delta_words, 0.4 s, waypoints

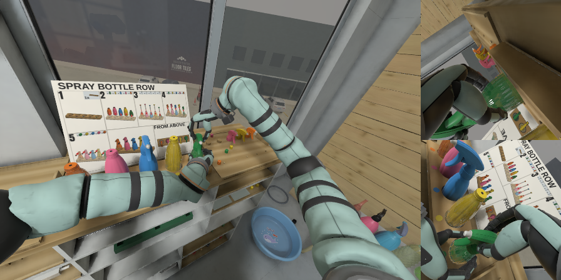R -1 266 410, 0 100 0, -93 0 36, 23, tips 13 22 104, 17 54 105, 4 60 105. L 0 346 417, -46 29 84, -88 -1 -48, 40, tips 11 -12 104, 13 -67 105, 3 -62 105. Base. Head -31 19. Camera 415, 8 55 83, 99 -15 0

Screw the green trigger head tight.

R left 2 away 1 cw 14 close 13t501501500i500501499m500496500 L left 1 down 1 tipaway 0 close 17t506452477i504535488m501518493 B500500500
